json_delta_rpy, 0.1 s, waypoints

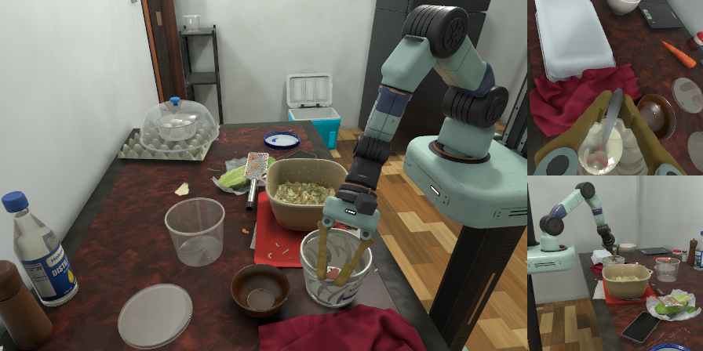R 392 225 869, 41 58 -70, 85 -52 6, 12. Camera 534 583 1281, -8 -85 -51, -100 10 -1

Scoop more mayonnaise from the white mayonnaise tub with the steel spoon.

{"arm": {"position": {"x": 15.9, "y": 6.1, "z": 17.2}, "grip": 0.00}}
